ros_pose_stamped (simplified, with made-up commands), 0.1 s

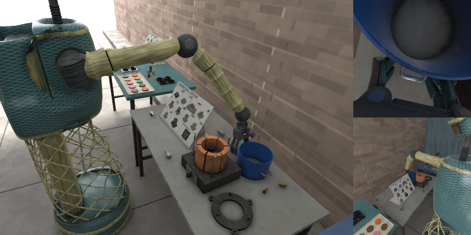R 838 -557 43, -2 -21 -98, -100 7 0, 80. Base. Camera 14 -1231 892, 41 73 -54, 88 -47 3
pose: {position: {x: 0.8382, y: -0.5573, z: 0.0430}, orientation: {x: 0.677, y: -0.728, z: 0.072, w: 0.079}}
gripper: {position: 0.0798}
base: {forward: 0.0000, left: 0.0000, turn_left: 0.000}

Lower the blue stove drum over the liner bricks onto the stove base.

pose: {position: {x: 0.8375, y: -0.5572, z: 0.0434}, orientation: {x: 0.677, y: -0.728, z: 0.073, w: 0.079}}
gripper: {position: 0.0397}
